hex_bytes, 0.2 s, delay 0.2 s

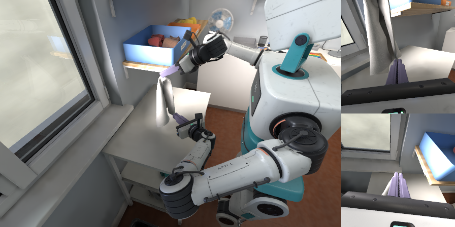R -39 361 676, -73 57 37, 45 0 89, 3. L 12 592 649, -47 24 85, 88 0 48, 3. Base. Camera 1545, -2 66 75, 100 2 0

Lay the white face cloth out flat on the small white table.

801805803800800800FFF8077E47E67C980080FFFF800800800
